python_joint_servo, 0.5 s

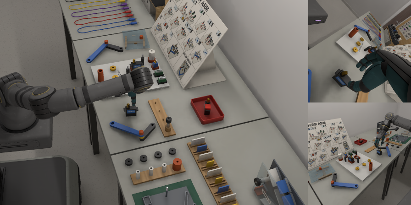R joints 62 66 92 65 -32 98 -81, 487 -96 83, 1 0 -100, -4 100 0, 38, tips 12 14 104, 17 64 105, 3 64 105. Torso joints 348. Camera 353 -1159 1134, 14 69 -71, 99 -16 4
arm.servo_j([1.091, 1.159, 1.611, 1.128, -0.554, 1.706, -1.418])
arm.gripper.move(0.038)
arm.move_thumb(0.012, 0.014, 0.104)
arm.move_index(0.017, 0.064, 0.105)
arm.move_middle(0.003, 0.064, 0.105)
torso.move(0.348)

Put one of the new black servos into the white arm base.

arm.servo_j([1.123, 1.166, 1.605, 1.178, -0.554, 1.665, -1.392])
arm.move_middle(0.003, 0.065, 0.105)
